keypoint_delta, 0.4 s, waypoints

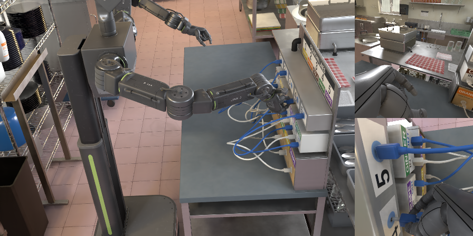R 352 872 1371, 74 20 64, -12 98 -17, 3, tips 10 29 104, 13 52 106, 5 38 52, -9 36 47, -18 35 42. L 73 846 1926, 44 71 -55, -78 -1 -62, 15, tips 13 -20 104, 13 -59 105, 5 -36 63, -8 -34 55, -18 -33 50. Base. Camera 1178, -5 55 83, 100 9 0

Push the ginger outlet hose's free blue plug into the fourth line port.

R500499500500504498501495500t508527487i506471485r500500500l500500500 L500500500504500503497500497t501500500i500500500m500500500r500500500l500500500 B500500500
